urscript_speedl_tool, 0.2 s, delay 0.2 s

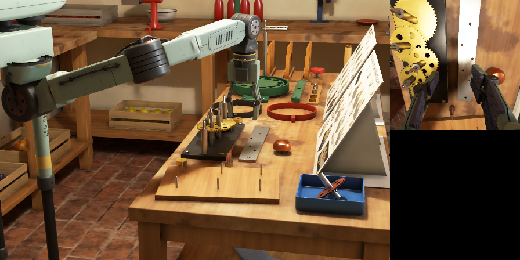R 132 500 1804, -1 100 0, 97 1 -23, 60. Base. Camera 603, 0 29 96, 100 1 0

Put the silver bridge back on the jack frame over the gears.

speedl(in_tool([0.020, 0.032, 0.046, 0.00, 0.00, 0.00]), a=5)
rq_move(127)
set_base([0.000, 0.000, 0.00])
